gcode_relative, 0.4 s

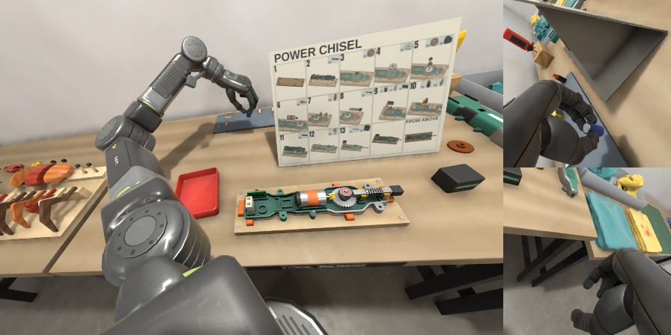R 432 -273 154, 2 -9 -100, 98 20 0, 18, tips 15 24 124, 15 70 125, 6 43 74, -10 41 66, -22 39 59. L 422 566 93, 17 3 -98, -66 75 -9, 8, tips 16 -38 123, 23 -61 125, 6 -60 124, -10 -43 56, -22 -41 51. Base. Head 54 39. Camera 142 71 377, 32 63 -71, 80 -58 -16

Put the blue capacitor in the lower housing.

T1 G91 G1 X0.1 Y0.0 Z0.0 A0.0 B0.0 C0.0 S17.3
T2 G91 G1 X-47.6 Y-44.4 Z1.4 A-0.8 B-0.8 C-15.5 S0.0
